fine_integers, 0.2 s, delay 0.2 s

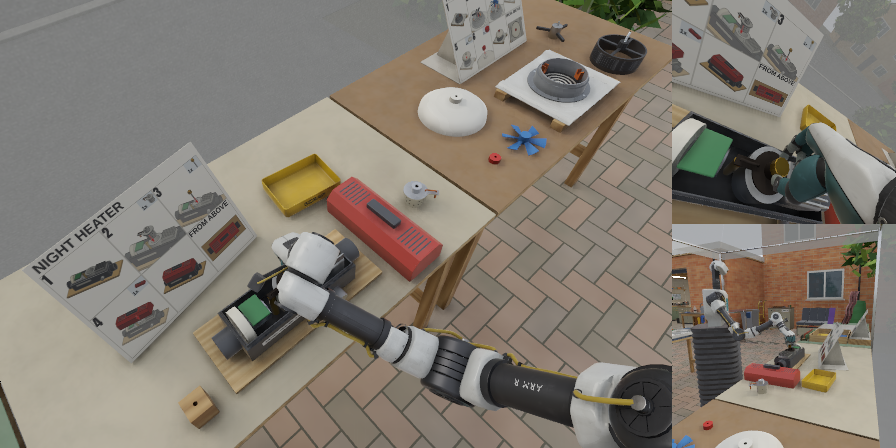R 561 -403 135, -1 0 -100, 74 -67 0, 10, tips 15 30 124, 16 66 125, 6 44 65, -10 41 58, -21 41 53. Base. Camera 314 2 931, 19 -56 -80, -95 -31 -1
56088,-40291,13525,-28718,-12701,93,977,1541,2999,12413,1600,6594,12532,646,4359,6537,-963,4063,5801,-2141,4054,5259,0,0,0

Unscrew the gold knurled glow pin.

56196,-40332,13528,-20309,-23951,58,0,1666,4910,11767,1829,4680,11915,646,4459,6293,-1061,4182,5580,-2131,4114,5167,-3,0,-3
